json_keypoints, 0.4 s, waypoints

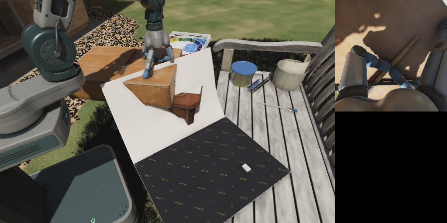R 584 127 282, 0 0 -100, 64 -77 0, 2, tips 0 -16 126, 130 0 132, 0 5 127, -130 0 132. Camera 290 -564 705, 30 66 -69, 88 -47 -6
{"arm": {"points": [583.8, 127.8, 401.6, 577.1, 135.8, 281.5, 591.2, 118.9, 281.6], "thumb": [0.0, -15.6, 126.4], "index": [130.2, 0.0, 131.7], "middle": [0.0, 5.4, 126.8], "ring": [-130.1, 0.0, 131.8]}}

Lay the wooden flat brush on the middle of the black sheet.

{"arm": {"points": [583.5, 127.6, 408.1, 576.8, 135.1, 288.0, 590.0, 119.3, 288.1], "thumb": [0.0, -13.6, 125.4], "index": [122.6, 0.0, 139.3], "middle": [0.0, 2.6, 124.0], "ring": [-122.3, 0.0, 139.5]}}
